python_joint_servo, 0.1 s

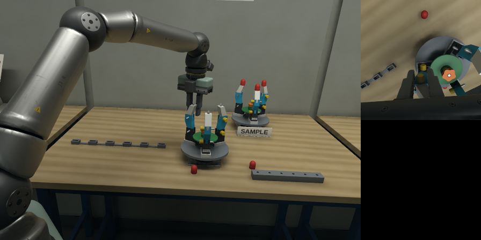R joints -32 41 -39 70 25 77 -22, 642 111 154, 0 0 -100, 29 -96 0, 22. Torso joints 460. Base. Camera 19 -498 465, 63 68 -37, 74 -67 3
arm.servo_j([-0.563, 0.724, -0.677, 1.219, 0.437, 1.347, -0.381])
arm.gripper.move(0.022)
torso.move(0.460)
base.move(0.000, 0.000, 0.000)

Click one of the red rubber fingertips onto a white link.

arm.servo_j([-0.553, 0.730, -0.674, 1.182, 0.436, 1.376, -0.373])
